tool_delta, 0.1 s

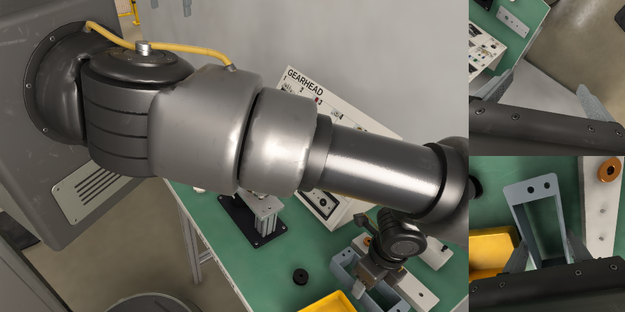R 296 692 326, 0 100 0, 84 0 53, 60. L -177 298 928, 0 100 0, -83 0 55, 110. Base. Camera 1554, 0 68 73, 100 0 0

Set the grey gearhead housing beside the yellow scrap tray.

R499500504499501500490 L500501500 B500500500
